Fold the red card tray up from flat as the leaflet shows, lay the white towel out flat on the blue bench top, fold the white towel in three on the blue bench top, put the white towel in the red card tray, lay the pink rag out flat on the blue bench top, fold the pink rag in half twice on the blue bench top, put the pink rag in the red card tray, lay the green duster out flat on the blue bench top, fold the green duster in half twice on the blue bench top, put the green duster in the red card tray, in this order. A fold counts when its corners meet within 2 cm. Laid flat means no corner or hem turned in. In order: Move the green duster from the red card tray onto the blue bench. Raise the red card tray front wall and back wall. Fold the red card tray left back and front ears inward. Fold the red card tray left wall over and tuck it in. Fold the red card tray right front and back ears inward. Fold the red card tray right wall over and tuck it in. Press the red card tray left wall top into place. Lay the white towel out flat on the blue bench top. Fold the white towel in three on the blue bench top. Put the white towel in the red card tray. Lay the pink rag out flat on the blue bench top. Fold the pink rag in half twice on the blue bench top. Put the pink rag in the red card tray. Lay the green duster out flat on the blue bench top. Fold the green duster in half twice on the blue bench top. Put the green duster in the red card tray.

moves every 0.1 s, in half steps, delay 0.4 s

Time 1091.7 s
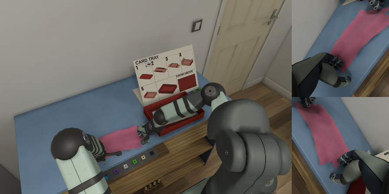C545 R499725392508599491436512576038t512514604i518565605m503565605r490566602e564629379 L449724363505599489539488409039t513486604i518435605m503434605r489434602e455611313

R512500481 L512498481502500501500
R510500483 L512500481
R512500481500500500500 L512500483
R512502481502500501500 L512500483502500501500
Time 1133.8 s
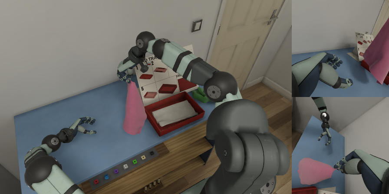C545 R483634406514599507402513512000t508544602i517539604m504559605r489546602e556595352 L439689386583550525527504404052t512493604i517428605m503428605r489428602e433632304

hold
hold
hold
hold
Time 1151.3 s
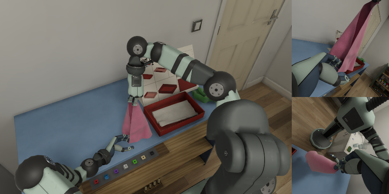C545 R491635381478592531513534407000t508546601i517536603m504559605r489546602e556597355 L485689364594527521522500402031t512483604i518439605m503438605r489438602e433623299

L503496505t500495499i500503499r500506500
L500498506t500499500i500502500m500501500r500502500
L500500506t500496500i500505500m500505500r500504500
L501500506t500494500i500507500m500508500r500506500
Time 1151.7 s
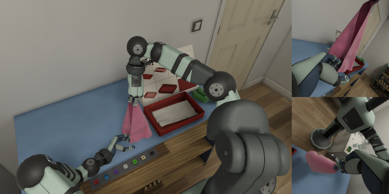C545 R491635381478592531513534407000t508546601i517536603m504559605r489546602e556597355 L486689364594527521522500402030t512482604i518440605m503439605r489440602e434623300

L501498506t500496500i500505500m500505500
L500498506t500496500i500505500m500505500r500506500
L501500506t500497500i500504500m500505500r500506500
L503500503t500497500i500505500m500505500r500506500
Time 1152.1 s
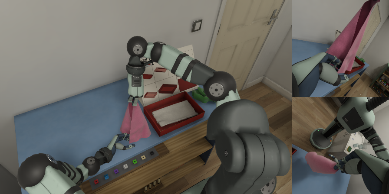C545 R491635381478592531513534407000t508546601i517536603m504559605r489546602e556597355 L486689366594527521522500402024t513479604i518443605m503442605r489444603e434623301

Lt500496500i500505500m500505500r500506499
Lt500496500i500505500m500505500r500506499
Lt500496500i500505500m500505500r500506500
Lt500496500i500505500m500505500r500505500
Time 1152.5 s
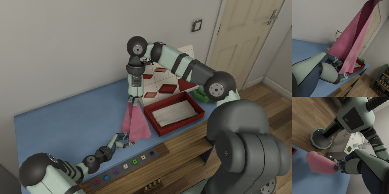C545 R491635381478592531513534407000t508546601i517536603m504559605r489546602e556597355 L486689367594527521522500402012t513474604i518450605m503449605r489452603e435623301

Lt500496500i500505499m500505500
Lt500496500i500506498m500505499
Lt500495500m500505499
Lt500494500m500504500
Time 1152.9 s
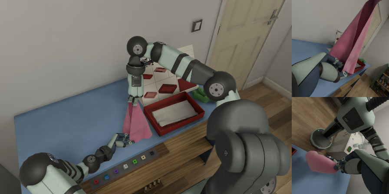C545 R491635381478592531513534407000t508546601i517536603m504559605r489546602e556597355 L486689368594527521522500402002t513470604i518455606m503455605r489459602e435623301

Lt500495500i500502500m500501500
Lt501491497i499504499m500503499
Lt501484494i499509497m501505497
Lt501481493i498511496m501507497
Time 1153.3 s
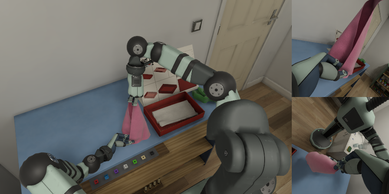C545 R491635381478592531513534407000t508546601i517536603m504559605r489546602e556597355 L486689368594527521522500402000t513468605i518458605m503459606r489461602e435623301

hold
Li498510496
hold
hold
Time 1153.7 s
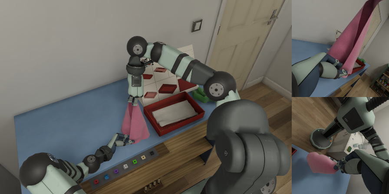C545 R491635381478592531513534407000t508546601i517536603m504559605r489546602e556597355 L486689368594527521522500402000t513467605i519458605m503460606r489461602e435623301

hold
hold
hold
hold
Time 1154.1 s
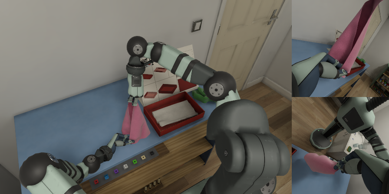C545 R491635381478592531513534407000t508546601i517536603m504559605r489546602e556597355 L486689368594527521522500402000t512467606i517458606m503460606r489461602e435623301

hold
hold
hold
hold
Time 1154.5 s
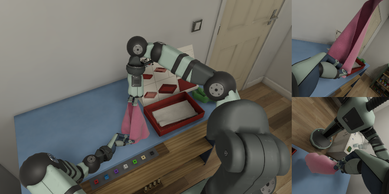C545 R491635381478592531513534407000t508546601i517536603m504559605r489546602e556597355 L486689368594527521522500402000t512467606i517458606m503460606r489461602e435623301

hold
hold
hold
hold
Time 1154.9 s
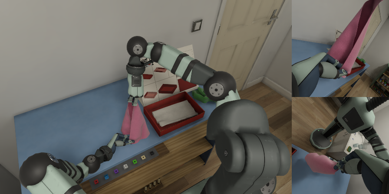C545 R491635381478592531513534407000t508546601i517536603m504559605r489546602e556597355 L486689368594527521522500402000t512467606i517458606m503460606r489461602e435623301

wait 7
Le481512482
Le464524462
Le460530454
Le464534455
Le467536459
Le472538462
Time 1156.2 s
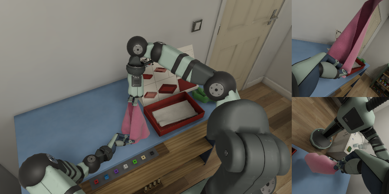C545 R491635381478592531513534407000t508546601i517536603m504559605r489546602e557597355 L486689368594527521522500402000t512467606i517458606m503460606r489461602e431626297

Le476540463
Le479542464
Le482542468
Le484542469
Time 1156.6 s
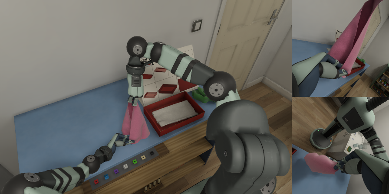C545 R490634381478592531513534407000t508546601i517536603m504559605r489546602e557597355 L486689368594527521522500402000t512467606i517458606m503460606r489461602e423633287

Re495508505 Le489544474
Le492540477
R506502499498504500500 L499496496499500504500e492530477
R511506495498514500500 L491488488495498514500
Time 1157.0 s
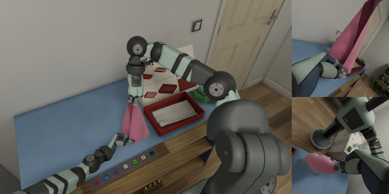C545 R490635381478592531513534407000t508546601i517536603m504559605r489546602e557596355 L486689367594527521522500402000t512467606i517458606m503460606r489461602e419642279

R516512492498520500500 L483484482493496520500
R518514489496522501500 L483482480494496524500
R518512489496522501500 L483482480492498525500
R516514492496522501500 L483484482490498525500
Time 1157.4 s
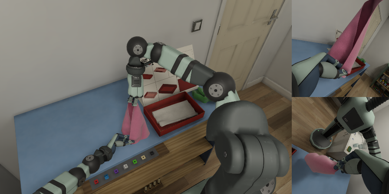C545 R491635381479593531511534406000t508546601i517536603m504559605r489546602e558595355 L485689367593530521522500402000t512467606i517458606m503460606r489461602e417646273

R517514494496522501500 L482484484492498525500
R516514492496522501500 L483486484491498523500
R516514492496524501500 L483486482491496523500
R516518490496524501500 L485484481490498525500
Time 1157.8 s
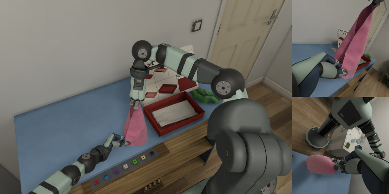C545 R494638379484593532495532405000t508546601i517536603m504559605r489546602e562591352 L480686363586547521525498403000t512467606i517458606m503460606r489461602e417639267

R518520489496524501500 L485482481488500526500
R518522491496524501500 L485482483488500526500
R519524493496524501500 L484482485490500525500t502482493
R518524491496526501500 L483482484490500527500
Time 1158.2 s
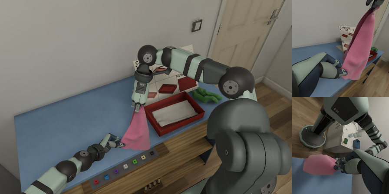C545 R497642378489594532478529407000t508546601i517536603m504559605r489546602e566588348 L475684359575563519528496404000t512467606i517458606m503460606r489461602e418632263

R518524491494526501500 L483482482490498527500
R518522491494524501500 L483484480490498525500
R516522492496524501500e515498492 L485484481488498526500
R516524492496524501500 L487486483488500526500
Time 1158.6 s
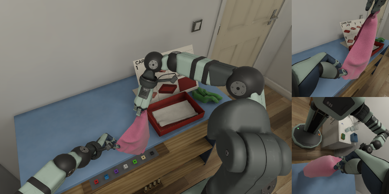C545 R500647376494595530461526412000t508546601i517536603m504559605r489546602e568585344 L471680355562577514529494404000t512466605i517457606m503460606r489461602e420624262

R515526492497524503500 L488488486488500526500
R513530495497524503500 L491490488489500523500
R513534495497524503500 L493492489489500523500
R511536495497524503500 L494494491487498524500
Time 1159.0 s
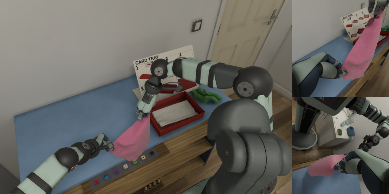C545 R503653374499596527444522420000t508546601i517536603m504559605r489546602e572583342 L466678351545589508531492405000t512466605i517457606m503460606r489461602e424616262

R511534495497524503500 L494494493487498522500
R509536496495524503500 L494494493487500522500
R510536498495524503500 L496496491487500524500e525474527
R510534498497524503500 L498498490489500523500
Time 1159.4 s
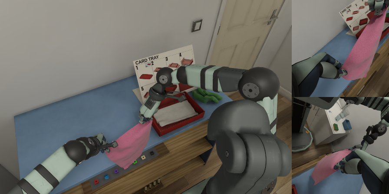C545 R506660373502597524430519431000t508546601i517536603m504559605r489546602e573582340 L463676348528596500533490406000t512466605i517457606m503460606r489461602e429608266

R509530496499520502500 L498502492490500519500
R507528494 L500506492i499512495
R505526495 L500510492
R501524496500500500500 L500514494
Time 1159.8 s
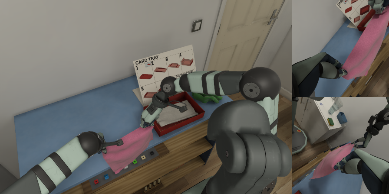C545 R508668372504598520418515445000t508546601i517537603m504559605r489546602e574583341 L460675346512599491536487408000t512466605i518457606m503461606r489461602e435602272

R501518496 L503514495
R503508497 L503508497t501482493
R504502499
hold
